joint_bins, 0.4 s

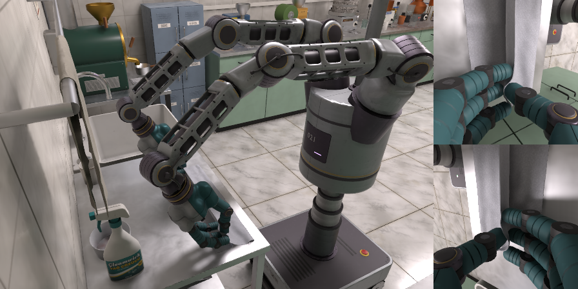R joints -3 77 -19 50 -3 83 0, 715 -215 921, -51 0 -86, 86 0 -51, 0, tips 0 -12 230, 37 7 233, 0 15 236, -37 8 233. L joints -16 88 -59 49 36 89 -15, 721 202 923, -50 2 -86, -86 -1 50, 0, tips 0 12 233, 37 -2 233, 0 -15 237, -37 -2 233. Torso joints 256. Camera 1034 857 1695, -36 -78 -52, -91 42 0

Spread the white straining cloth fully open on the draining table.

130 131 129 122 128 132 127 0 128 128 128 128 128 128 128 128 128 128 128 128 131 130 129 121 127 132 129 0 128 128 128 128 128 128 128 128 128 128 128 128 128
